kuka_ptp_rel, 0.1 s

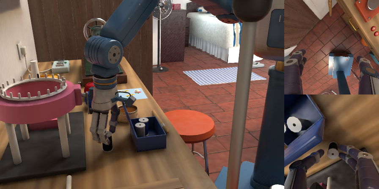R joints 116 18 63 -14 -53 -19, 636 -389 52, -4 -6 -100, 98 21 -5, 37, tips 0 -28 145, 12 27 146, -12 25 147. L joints 131 0 64 0 -66 90, 659 225 204, 0 0 -100, 0 -100 0, 126, tips 0 75 145, 12 -74 147, -12 -74 147. Torso joints 678. Camera 1126 38 424, -78 -50 -37, -53 85 -2

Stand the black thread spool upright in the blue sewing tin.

R: GRIP(27.5)
R: SET_thumb({thumb_x 0.0, thumb_y 1.1, thumb_z 0.0})
R: SET_middle({middle_x 0.0, middle_y -1.6, middle_z 0.0})
